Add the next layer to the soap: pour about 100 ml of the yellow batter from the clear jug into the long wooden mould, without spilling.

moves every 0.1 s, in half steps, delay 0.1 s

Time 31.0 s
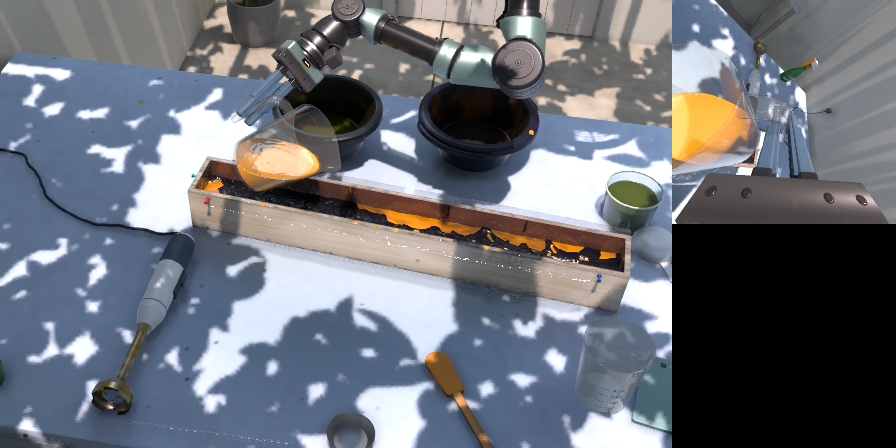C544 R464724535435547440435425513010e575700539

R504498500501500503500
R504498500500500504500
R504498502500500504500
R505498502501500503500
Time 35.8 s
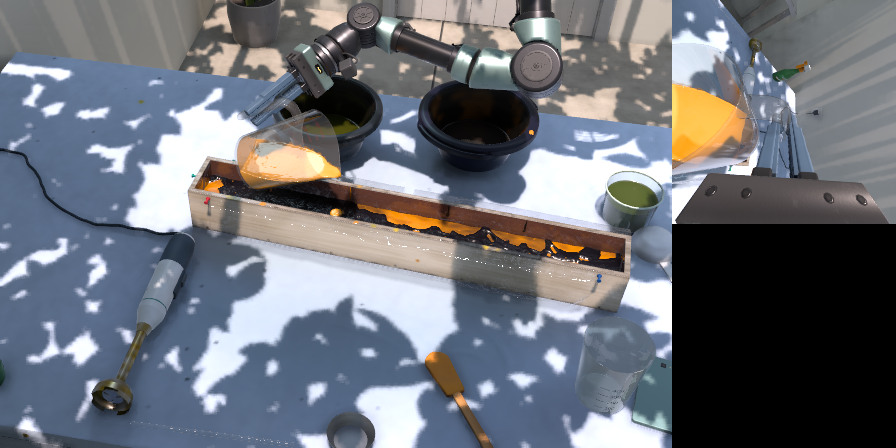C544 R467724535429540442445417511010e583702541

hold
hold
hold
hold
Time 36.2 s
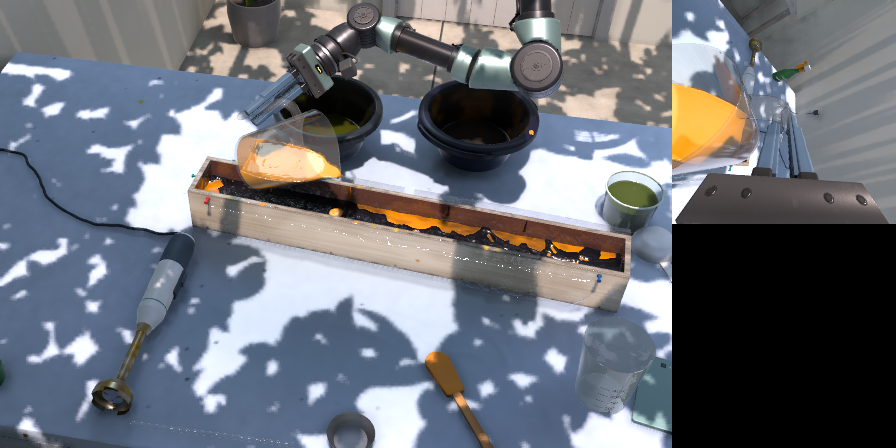C544 R467724535429540442445417511010e583702541

hold
hold
hold
hold
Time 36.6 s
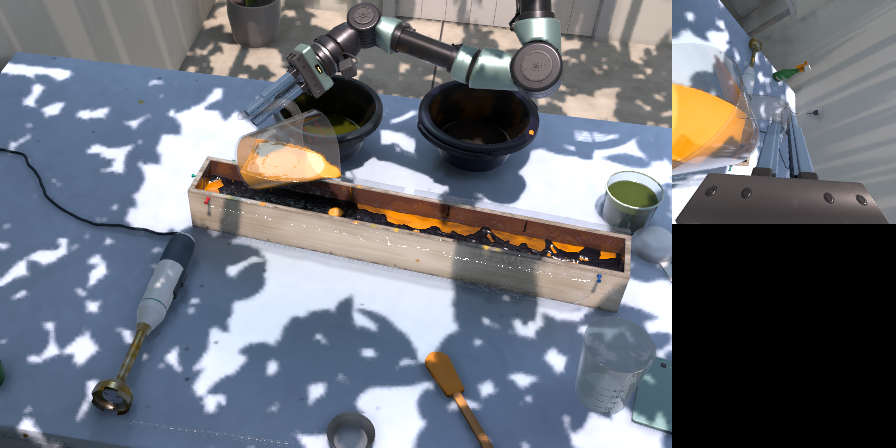C544 R467724535429540442445417511010e583702541

hold
hold
hold
hold
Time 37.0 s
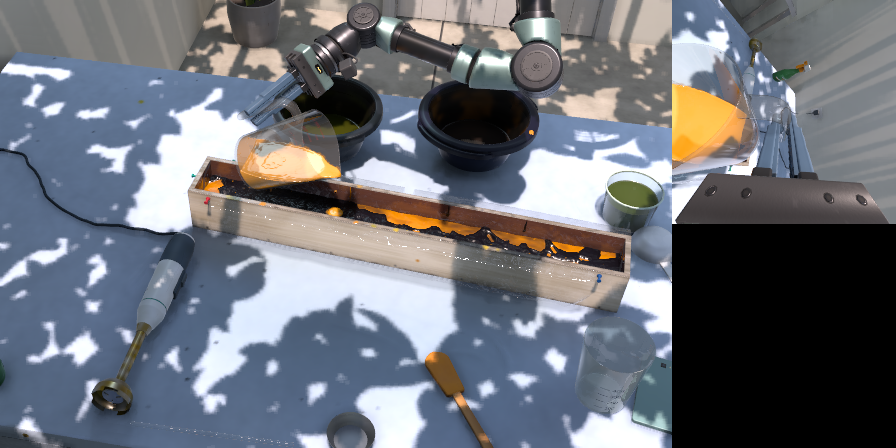C544 R467724535429540442445417511010e583702541

hold
hold
hold
hold
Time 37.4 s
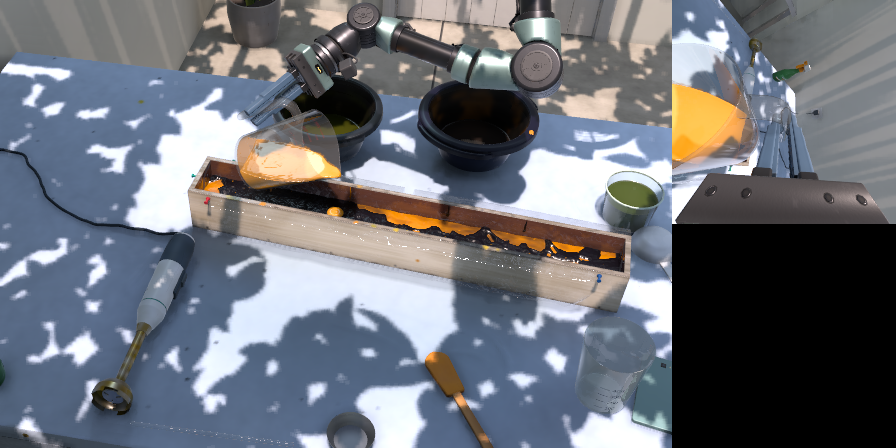C544 R467724535429540442445417511010e583702541

hold
hold
hold
hold
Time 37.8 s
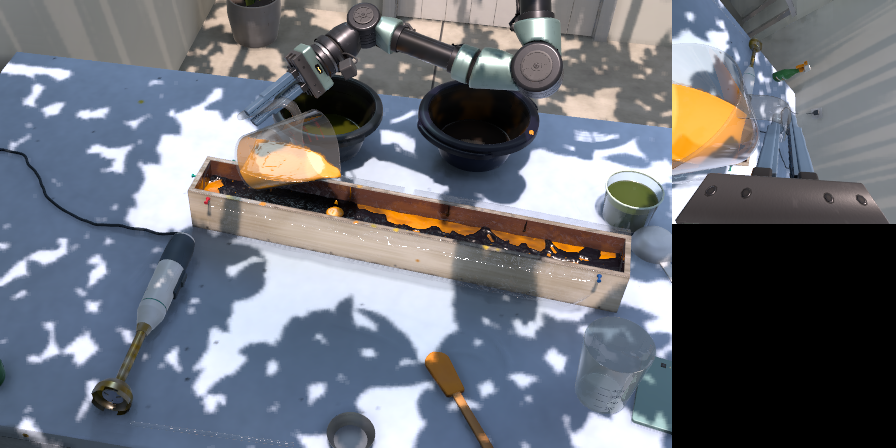C544 R467724535429540442445417511010e583702541

hold
hold
hold
hold
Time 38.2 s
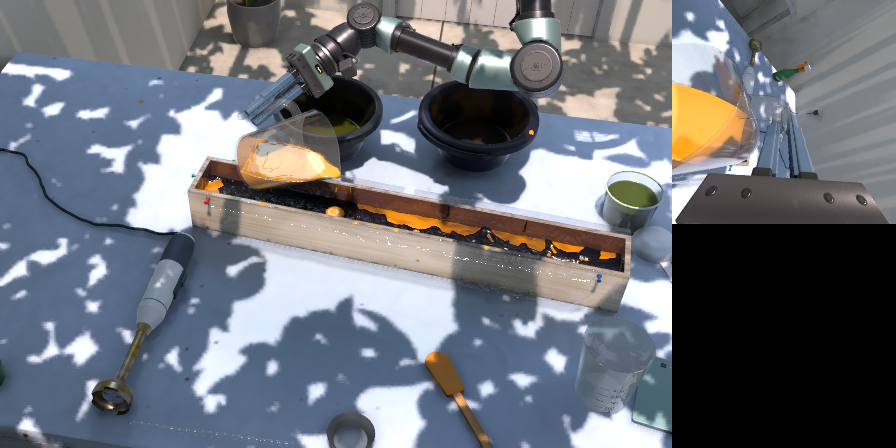C544 R467724535429540442445417511010e583702541

hold
hold
hold
hold
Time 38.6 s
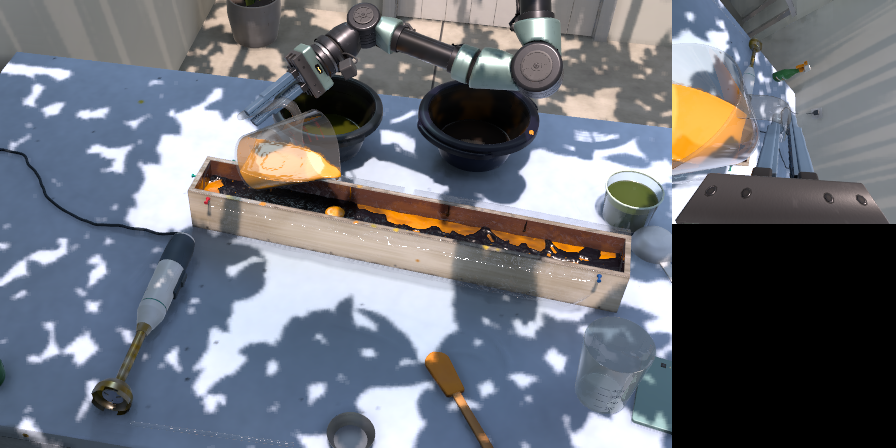C544 R467724535429540442445417511010e583702541

hold
hold
hold
hold
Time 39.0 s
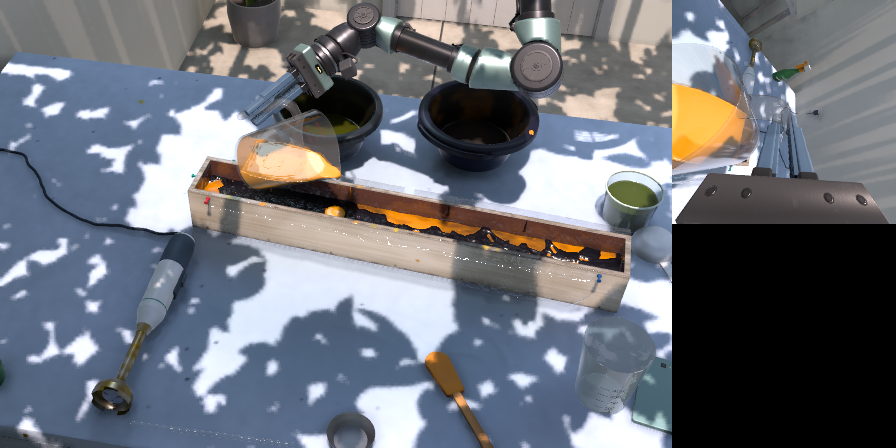C544 R467724535429540442445417511010e583702541

hold
hold
hold
hold
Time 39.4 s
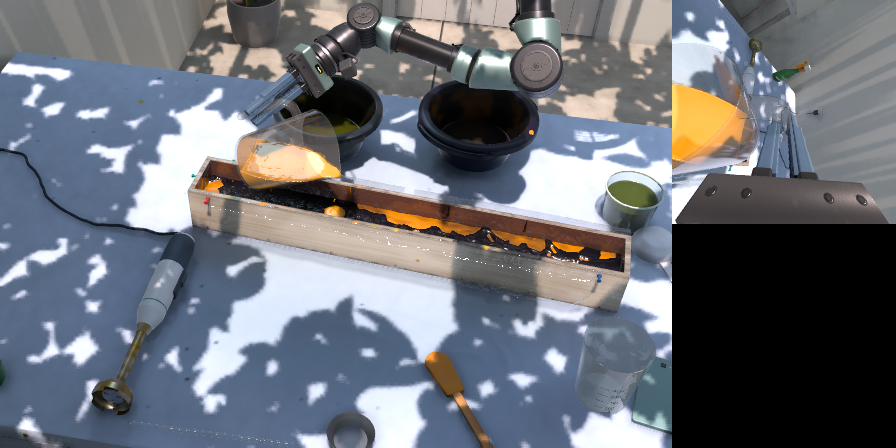C544 R467724535429540442445417511010e583702541

hold
hold
hold
hold
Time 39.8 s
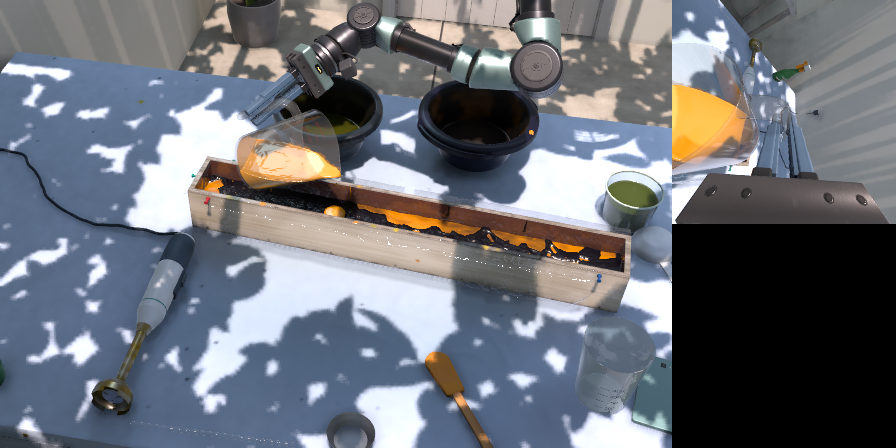C544 R467724535429540442445417511010e583702541

hold
hold
hold
hold
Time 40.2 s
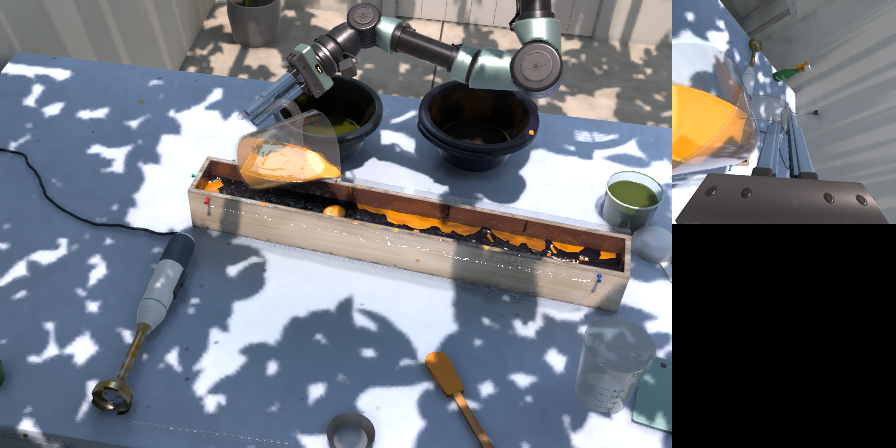C544 R467724535429540442445417511010e583702541

hold
hold
hold
hold
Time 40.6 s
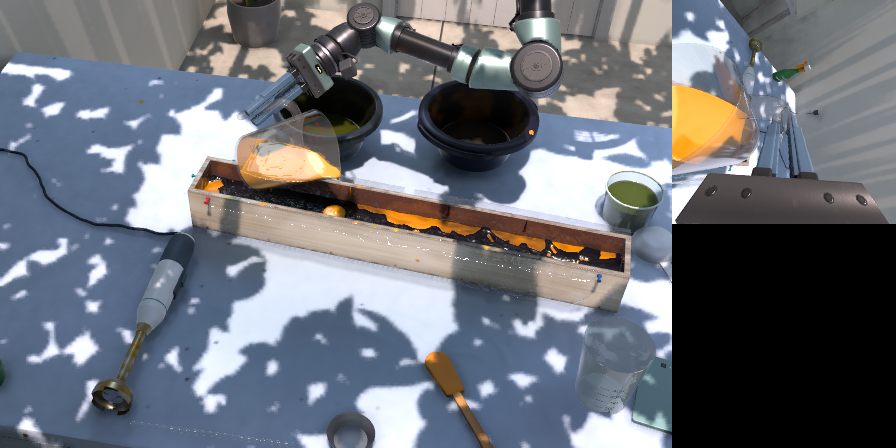C544 R467724535429540442445417511010e583702541

hold
hold
hold
hold
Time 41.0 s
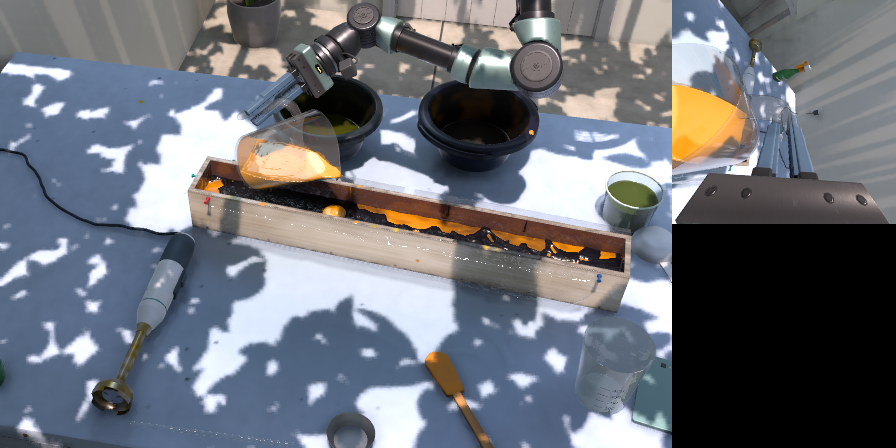C544 R467724535429540442445417511010e583702541

hold
hold
hold
R504498500500500500500
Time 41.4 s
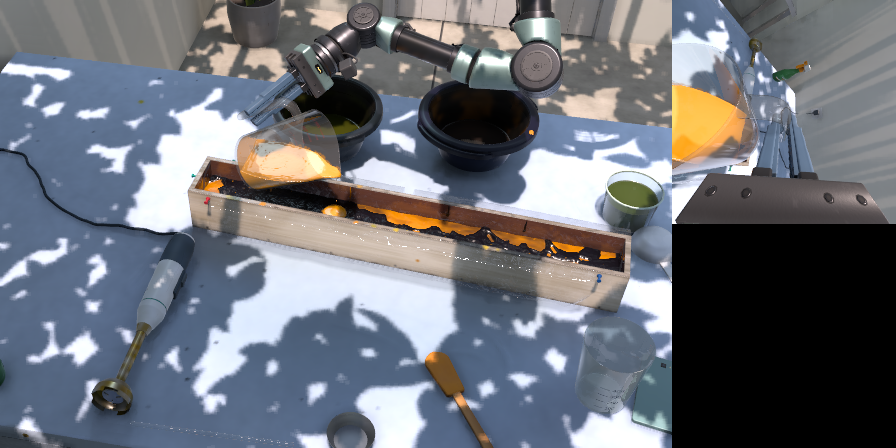C544 R467724535429540442445417511010e583702541

R507498499
R508498497
R507498499500500500500
R507498499501500503500
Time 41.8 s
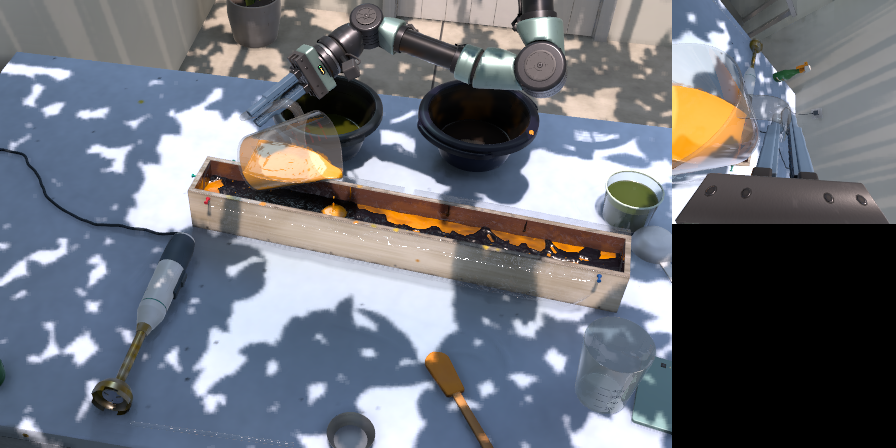C544 R469724534429540442445417510010e585701540

R510496498
R510496498499500502500
R507498499499500502500
R507500499501500503500
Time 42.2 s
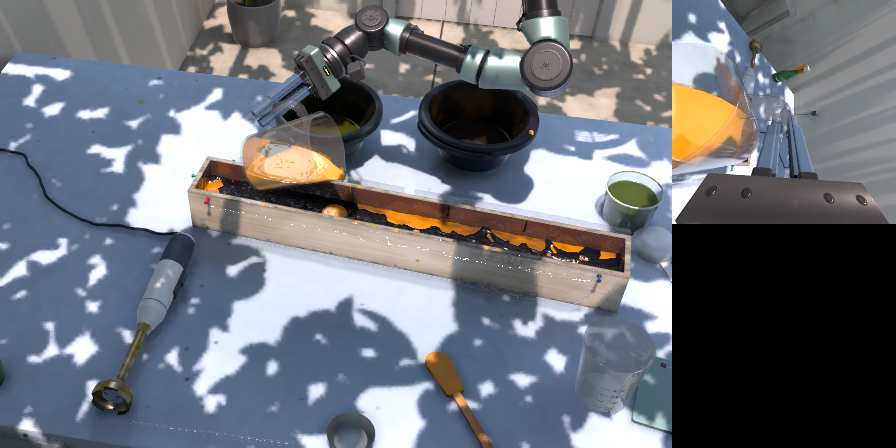C544 R470724534428538442447416510010e587701541

R510498498501500503500
R510498498
R510498498501500503500
R508498497
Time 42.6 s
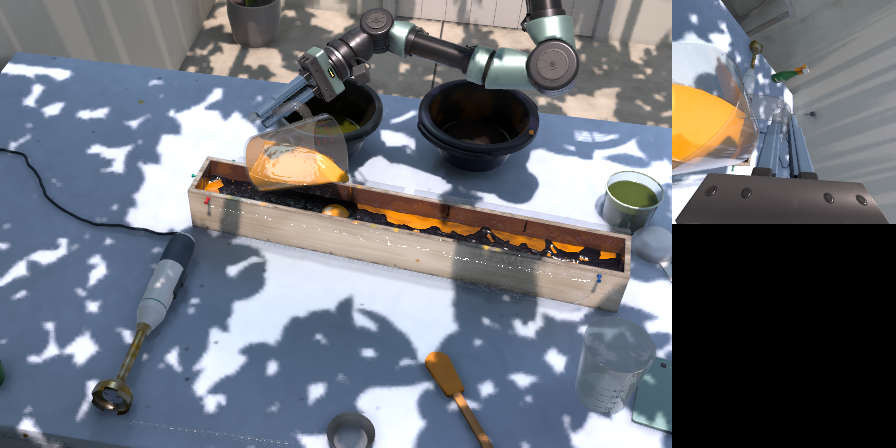C544 R472724533427537442449414509010e590701541

R508498497499500502500
R510498498499500502500
R510498498501500503500
R508498497
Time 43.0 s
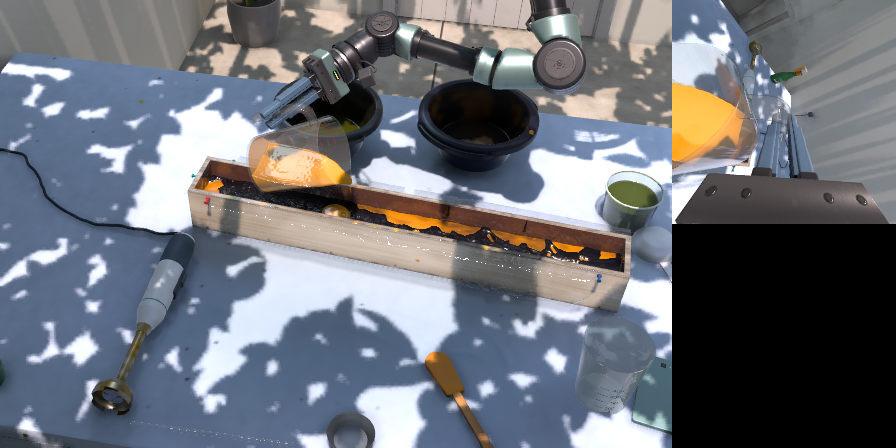C544 R474724533426536443451413509010e593700541

R508500497
R509500500500500500500
R509498500
R507498499
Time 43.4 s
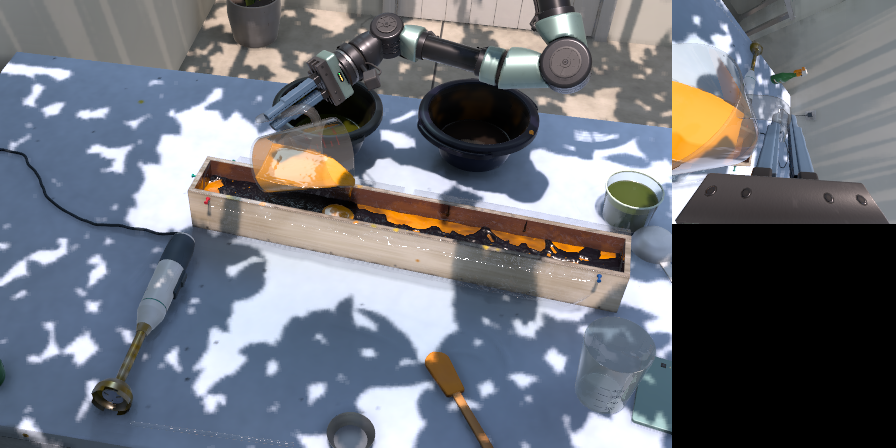C544 R476724532426536443451413509010e595700541

R505498498
R505498498
R505498498
R505498498
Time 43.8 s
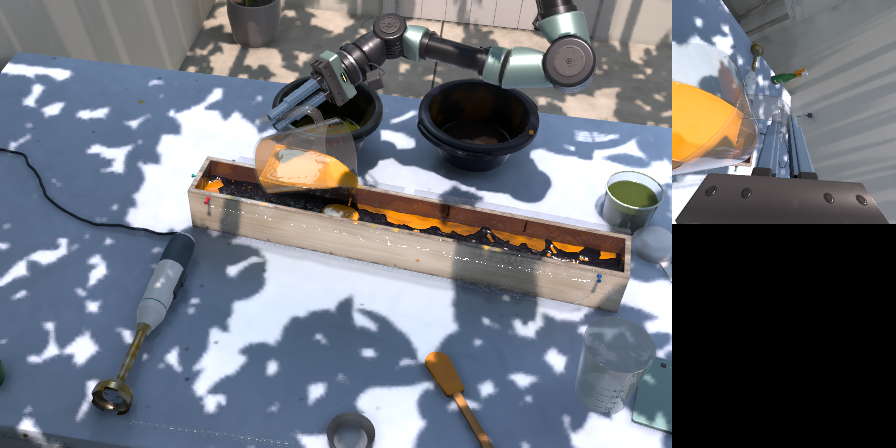C544 R477724532426536443451413509010e596699541

R504498500
R504498500
R507498499
R507498499
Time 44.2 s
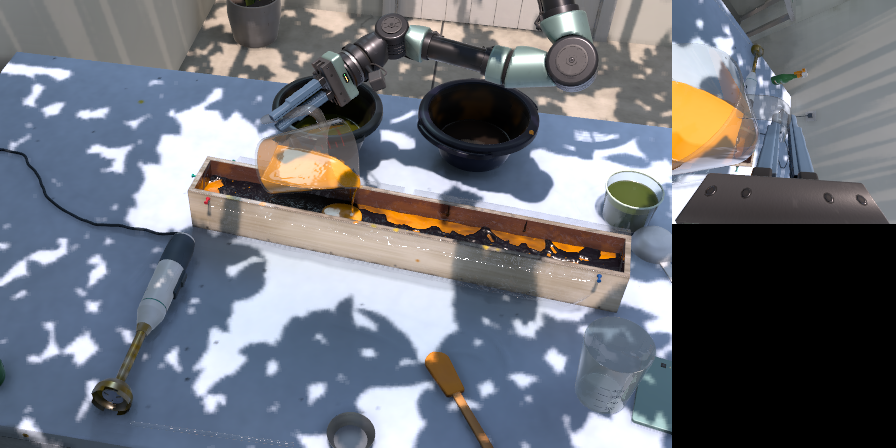C544 R478724532426536443451413509010e597699541

R505498498
R505498498
R506498501
R506498501
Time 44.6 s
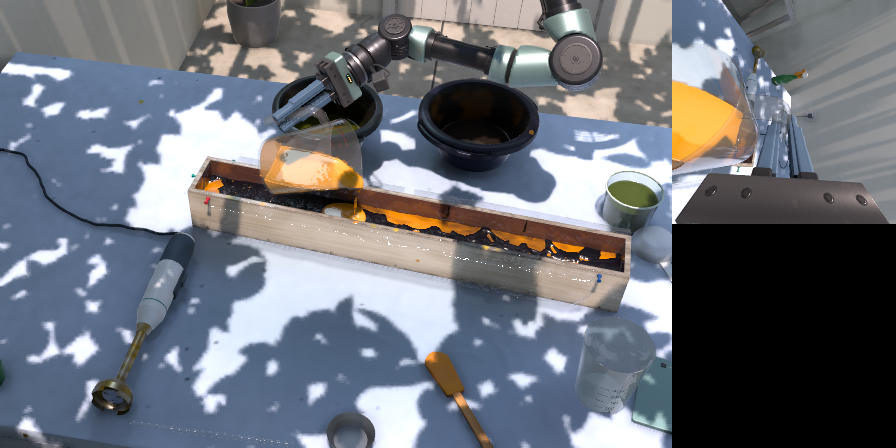C544 R479724531426536443451413509010e598698541

R505498498
R505498498
R507498499
R507498499
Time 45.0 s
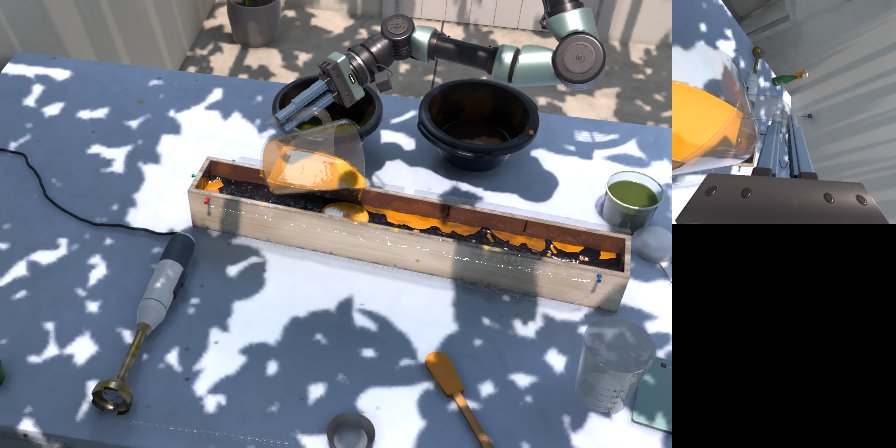C544 R480724531426536443451413509010e599697541

R505498498
R504500500
R506500501
R507498499
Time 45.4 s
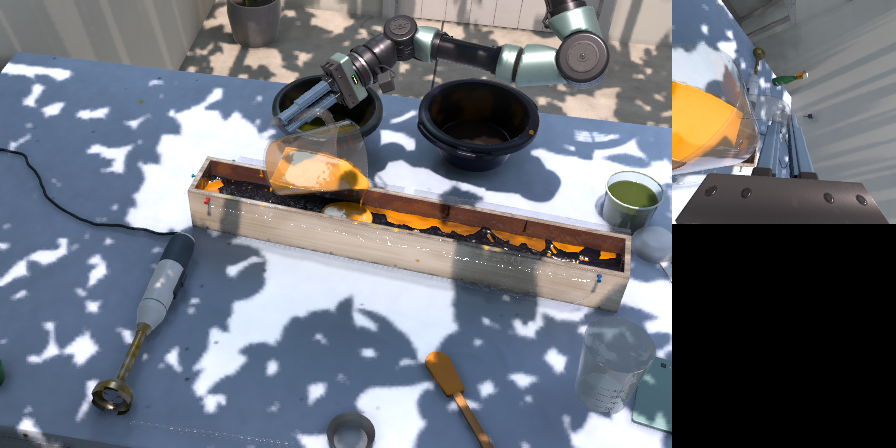C544 R481724531426536443451413509010e601697541

R507496499
R507498499
hold
R504498500
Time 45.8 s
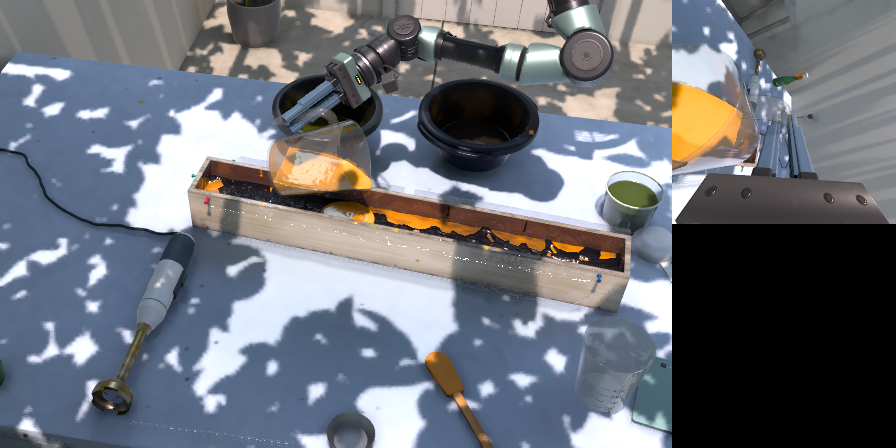C544 R483724530426536443451413509010e602696541

R505498498
R505498498
R505500498
hold
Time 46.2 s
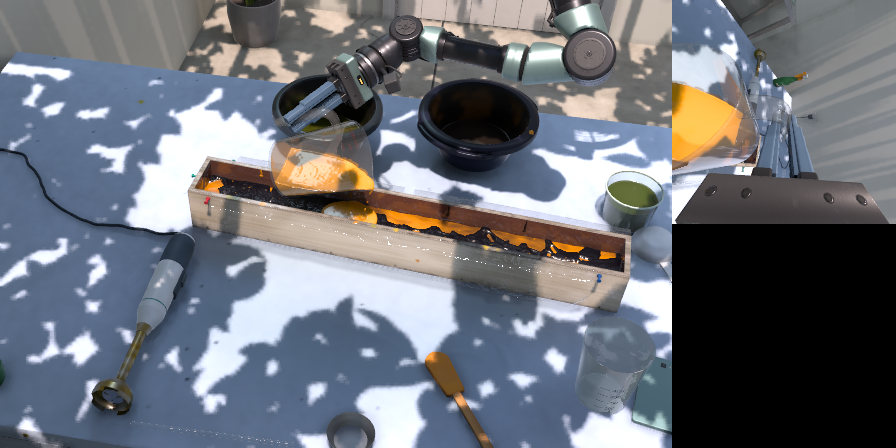C544 R484724530426536443451413509010e603696541

hold
hold
hold
R504498502
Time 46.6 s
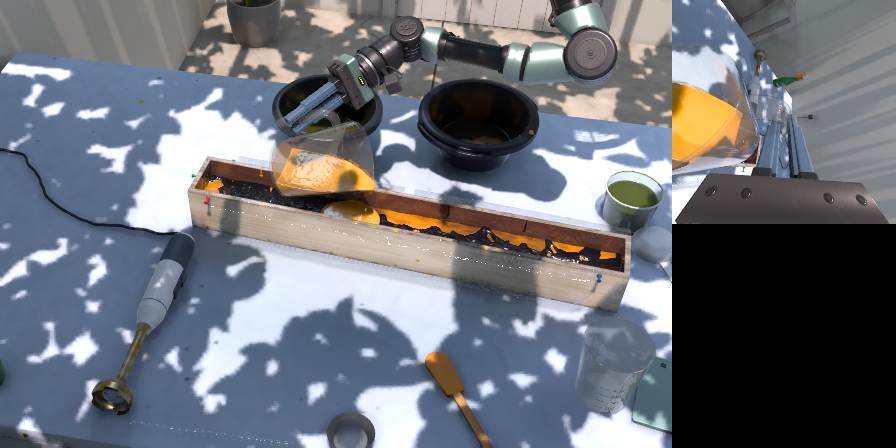C544 R484724530426536443451413509010e603696541

R506496501
hold
R504498500
R504500500
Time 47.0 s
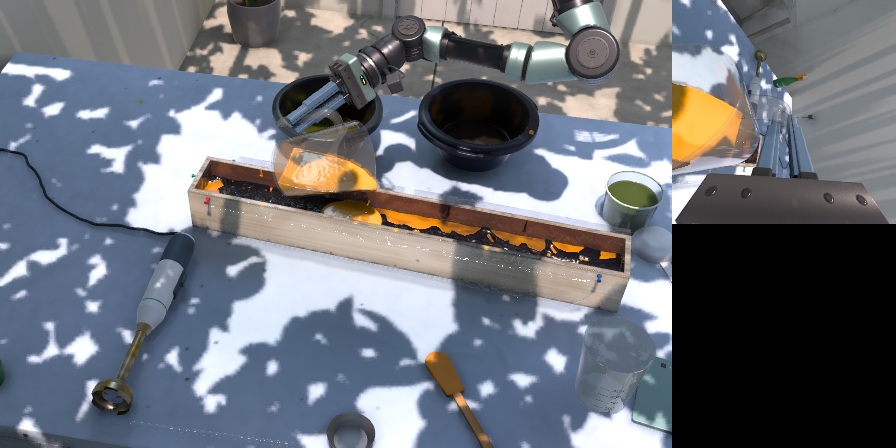C544 R485723530426536443451413509010e604695541

R505500498
R507498499
R507498499
R507498499
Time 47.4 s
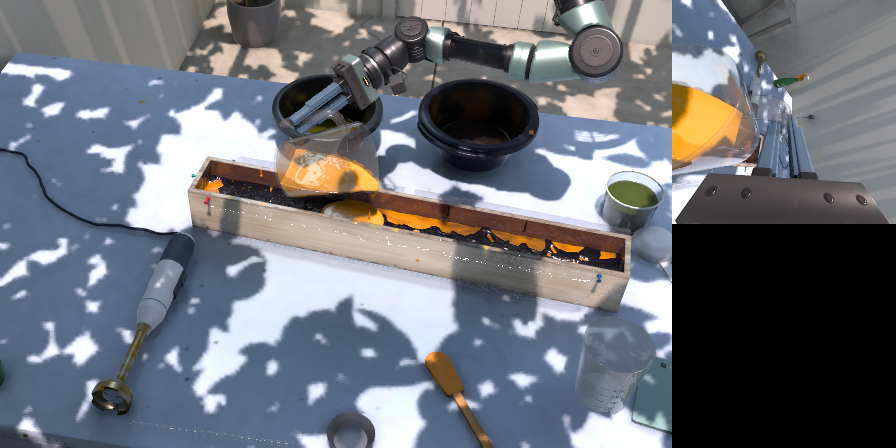C544 R486724529426536443451413509010e605694541

hold
R504498500
R505498498
R507498499
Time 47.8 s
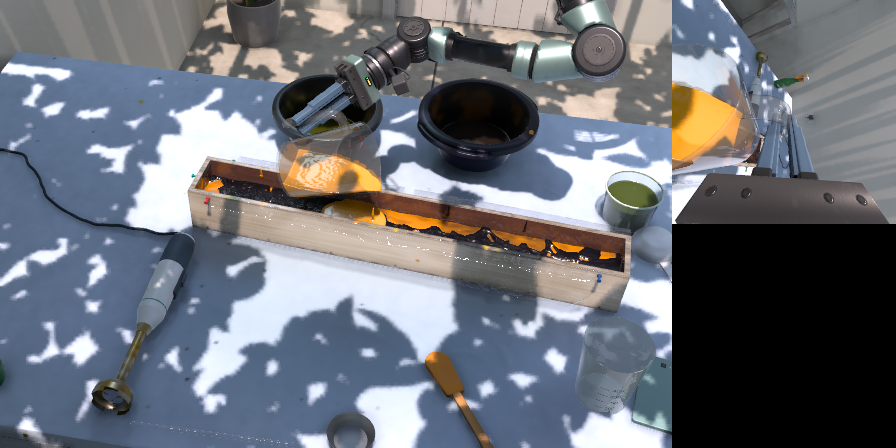C544 R487723529426536443451413509010e607694541

hold
R504500500
R505500498
R507498499
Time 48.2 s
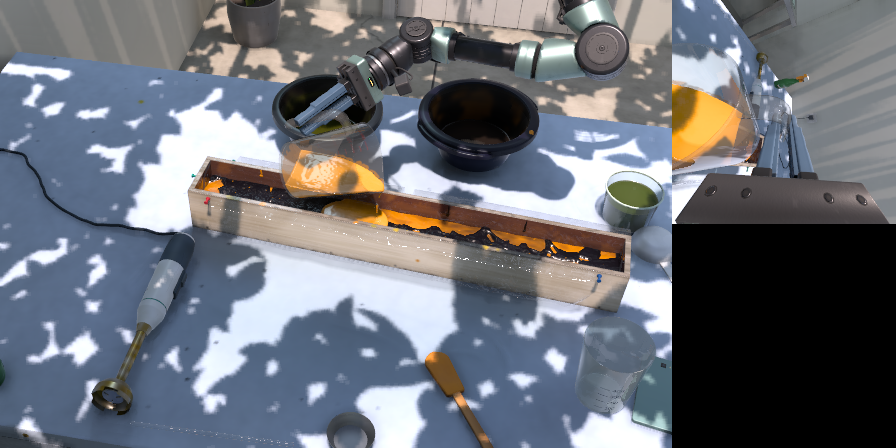C544 R488724529426536443451413509010e608693542

R507498499
hold
R504498500
R504498500
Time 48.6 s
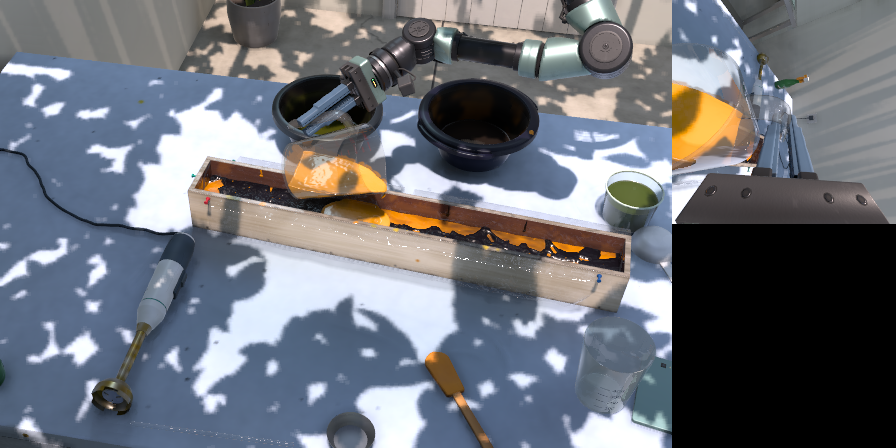C544 R489724528426536443451413509010e609693542

R507498499
hold
R504498500
R505498498
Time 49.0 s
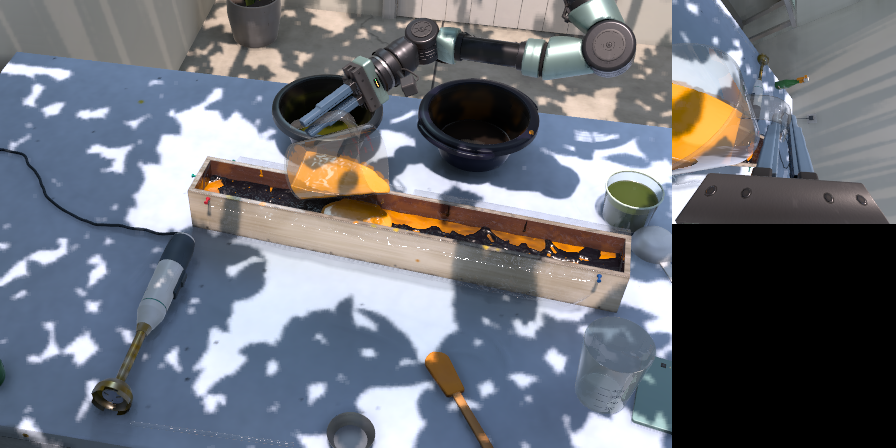C544 R490724528426536443451413509010e610692542

R507498499
R507498499
R504498500
R504500500
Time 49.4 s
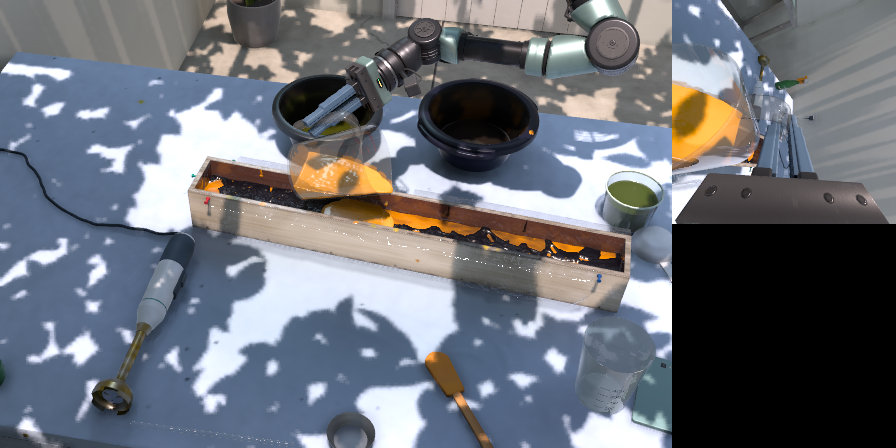C544 R491723528426536443451413509010e611691542

R505500498
R507498499
R507498499
R506500501
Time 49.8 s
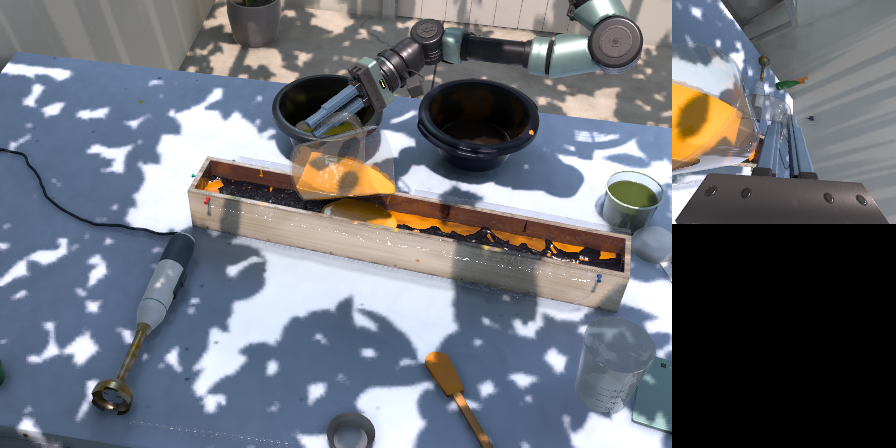C544 R493724528426536443451413509010e612691543

R504500500
R505498498
hold
hold
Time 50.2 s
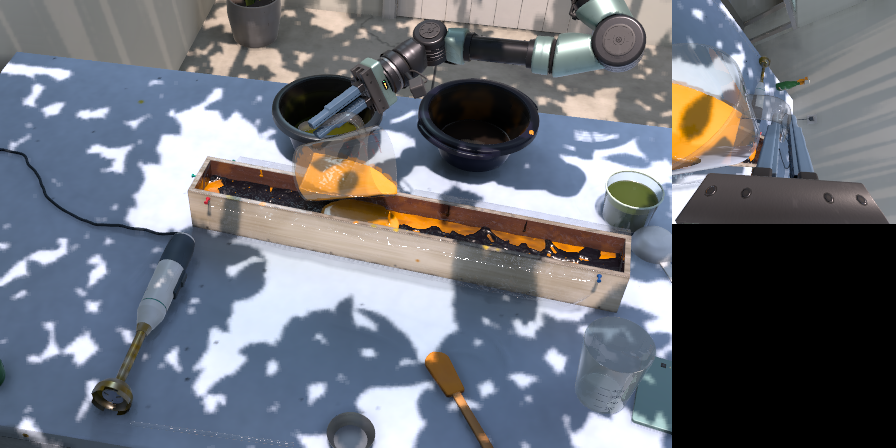C544 R494724527426536443451413509010e613690543

R502498501
hold
hold
hold
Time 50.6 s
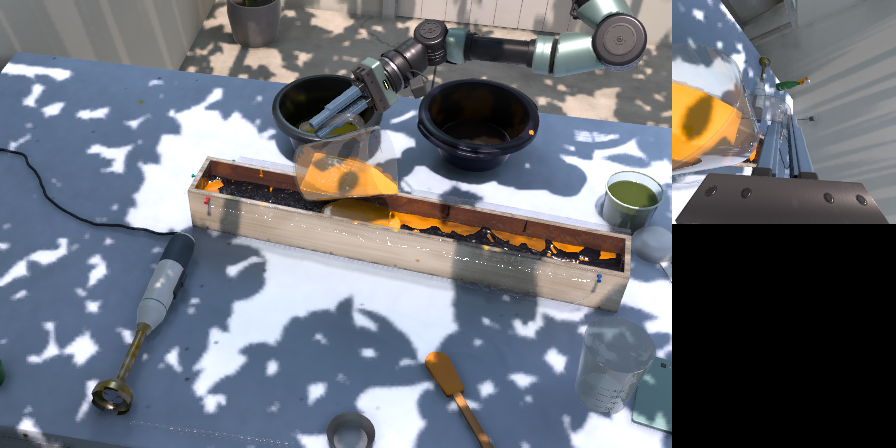C544 R494724527426536443451413509010e614690543

hold
hold
hold
hold
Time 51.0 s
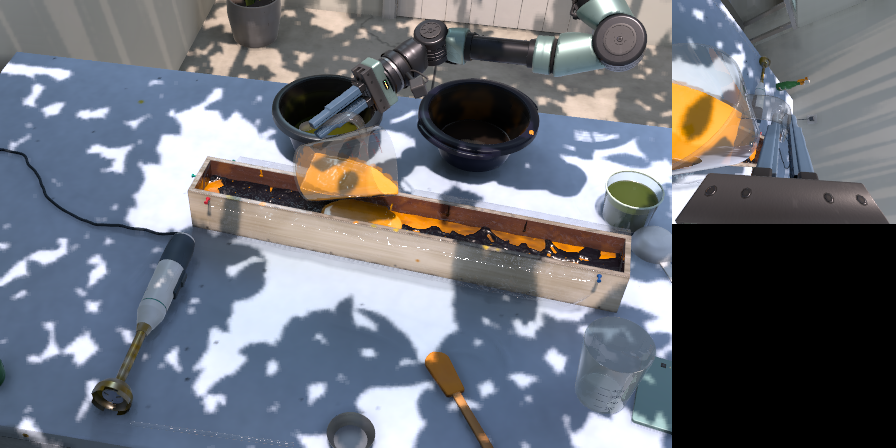C544 R494724527426536443451413509010e614690543

hold
hold
hold
hold
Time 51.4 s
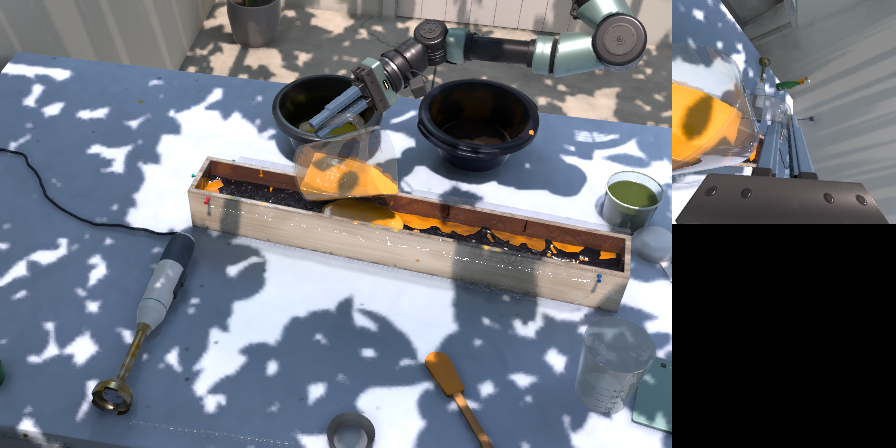C544 R494724527426536443451413509010e613690543

hold
hold
hold
hold
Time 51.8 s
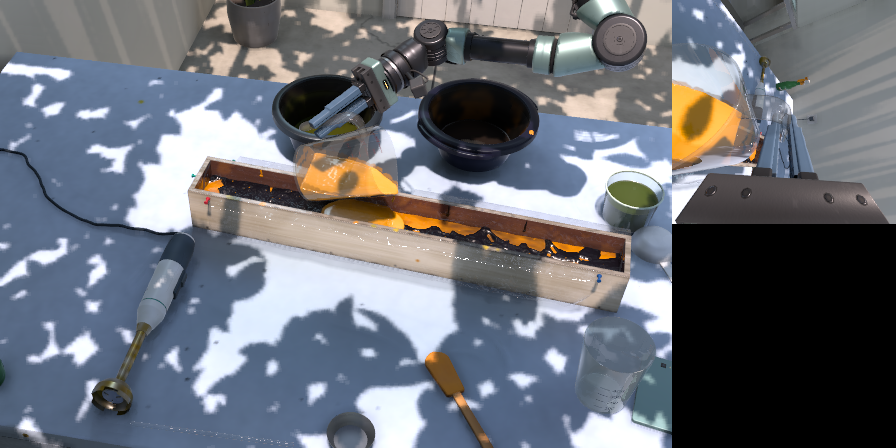C544 R494724527426536443451413509010e613690543

hold
hold
hold
hold
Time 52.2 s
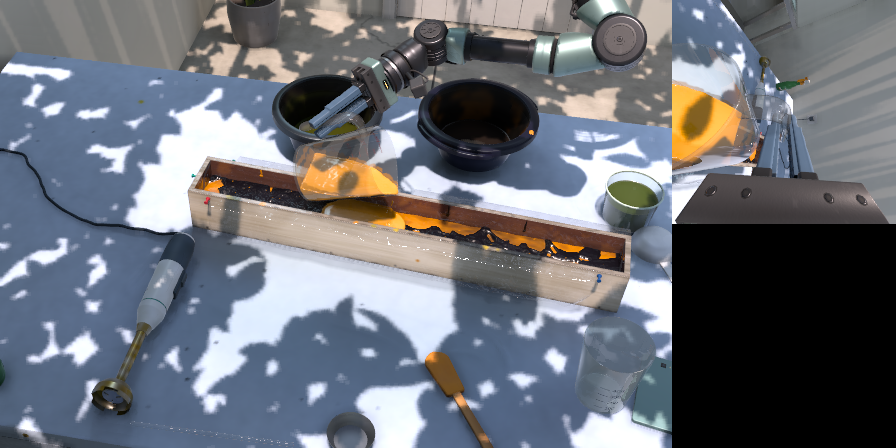C544 R494724527426536443451413509010e614690543

hold
hold
hold
hold
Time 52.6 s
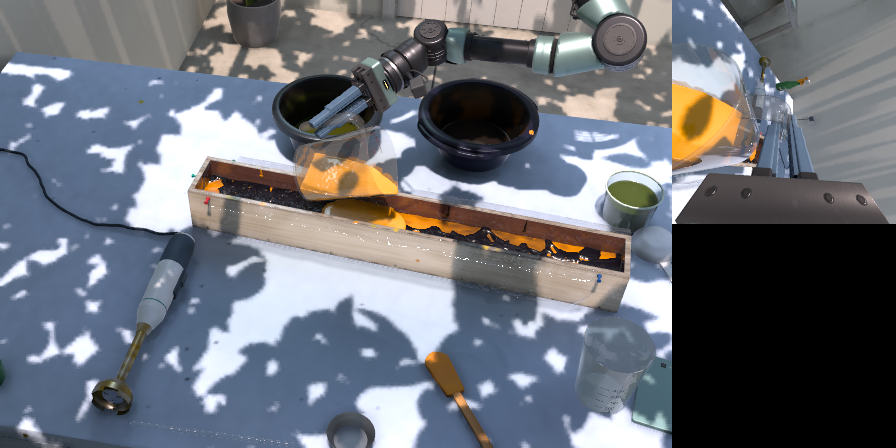C544 R494724527426536443451413509010e614690543

hold
hold
hold
hold
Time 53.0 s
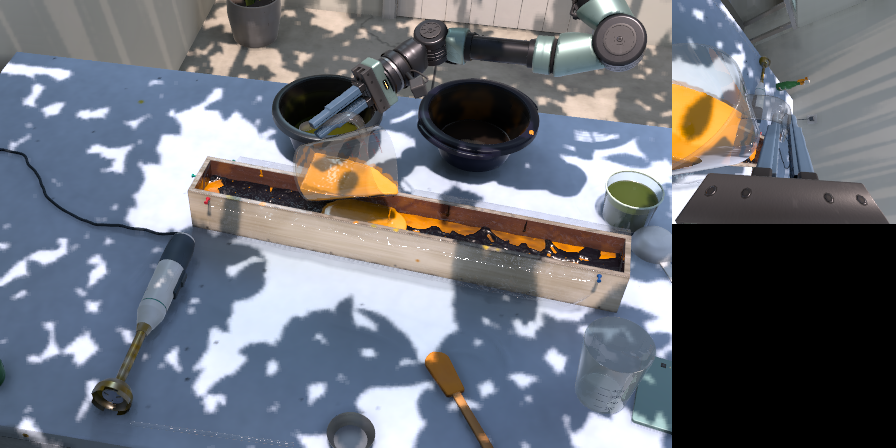C544 R494724527426536443451413509010e614690543

hold
hold
hold
hold
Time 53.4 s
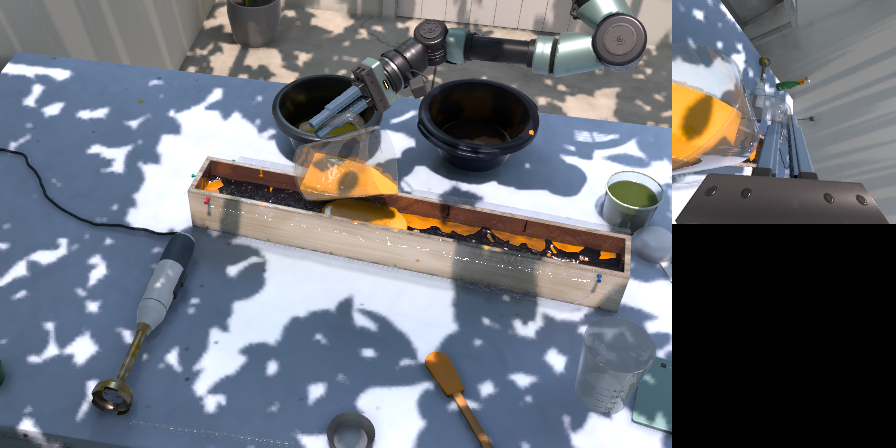C544 R494724527426536443451413509010e614690543

hold
hold
hold
hold
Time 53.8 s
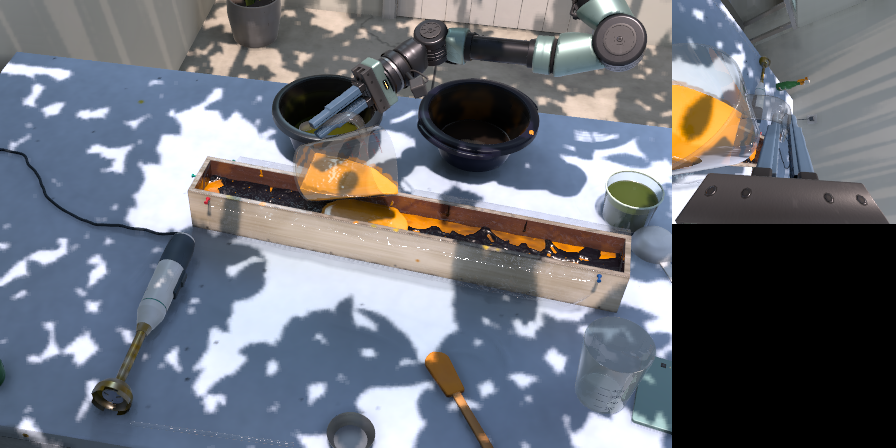C544 R494724527426536443451413509010e614690543

hold
hold
R503500499499500502500
R505500498
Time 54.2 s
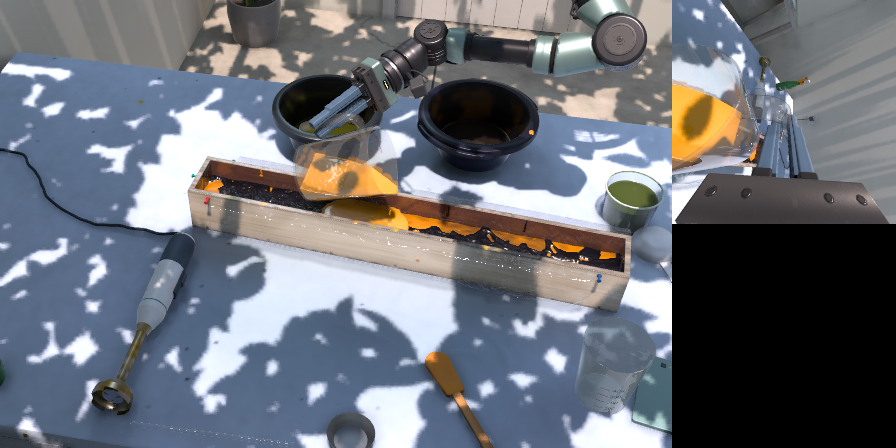C544 R494724527426535443452413509010e614690543

R507498499
R507496499500500500500
R507498499
R507500499501500503500
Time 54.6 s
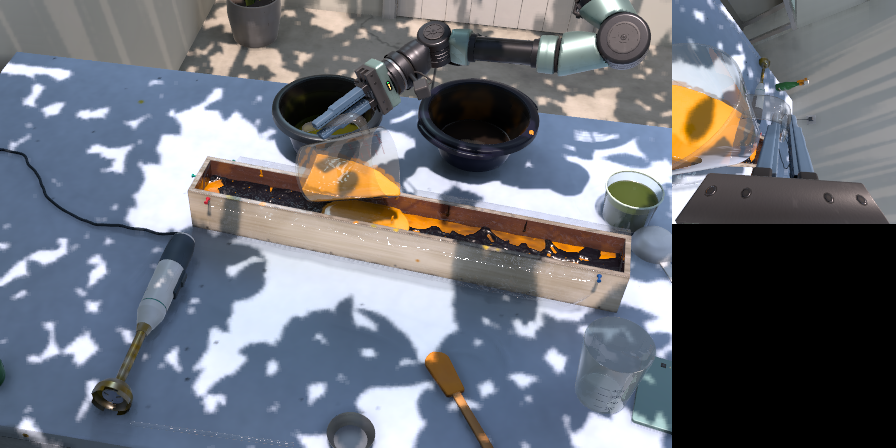C544 R495724527426535443452413509010e615689544

R507498499
R509498500
R509498500499500502500
R507498499500500504500
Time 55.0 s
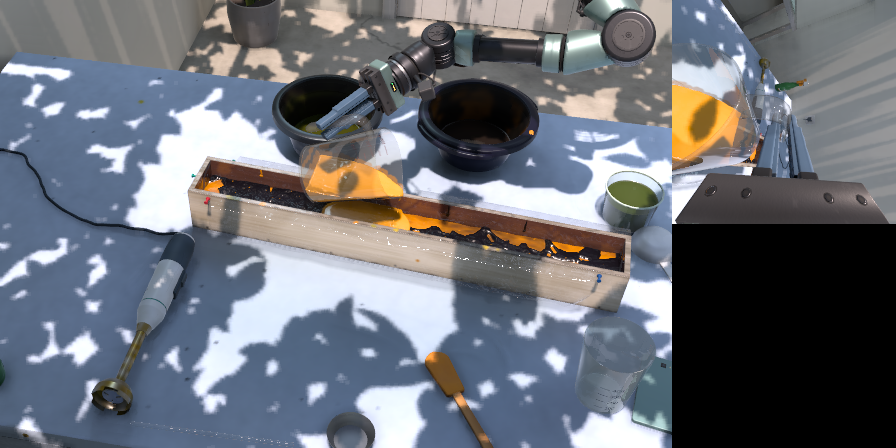C544 R497724527425533443454412508010e618689545

R507498499
R507498499
R507498499500500500500
R507498499501500503500
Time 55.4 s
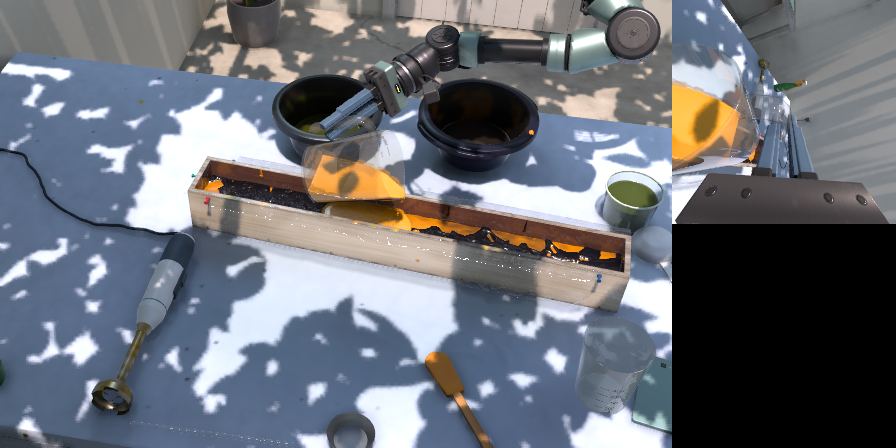C544 R498724526425533443455411508010e619688546

R507498499
R507500499
R507500499
R505498498
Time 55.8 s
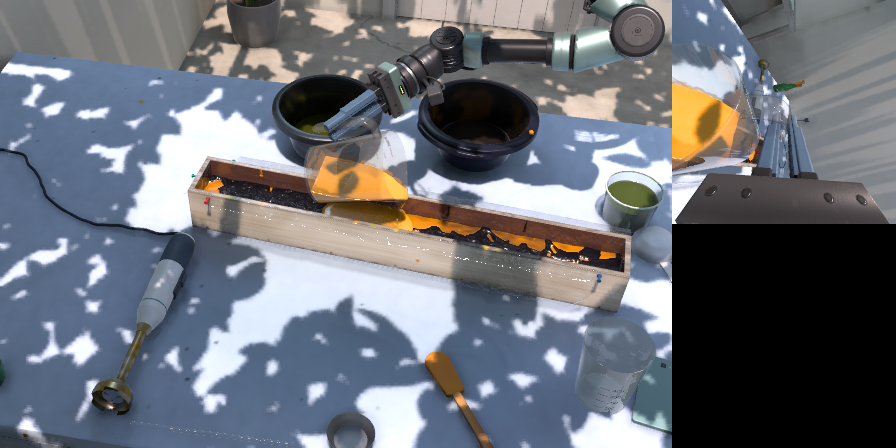C544 R500724526424532443456410507010e621688547

R505498498
R505498498
R506500501
R506500501
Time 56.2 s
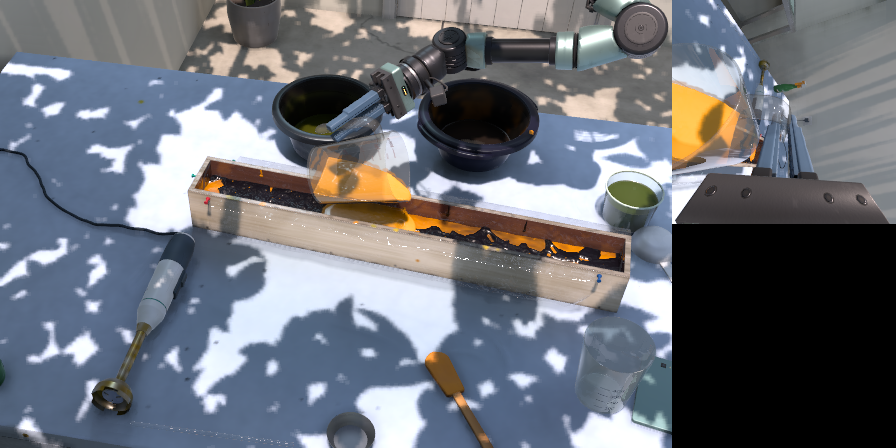C544 R501724526424532443456410507010e622687548

R505498498
R505498498
R505498498
R505498498
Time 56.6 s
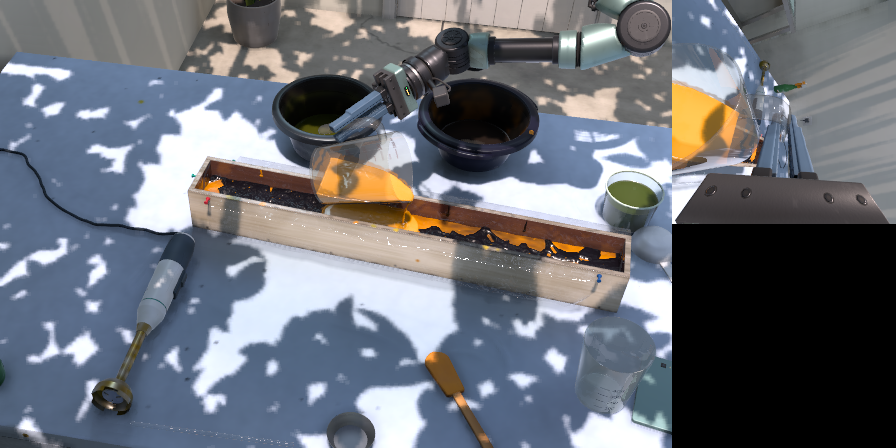C544 R502724525424532443456410507010e623686548

R507498499
R506500501
R504500500
R504498500
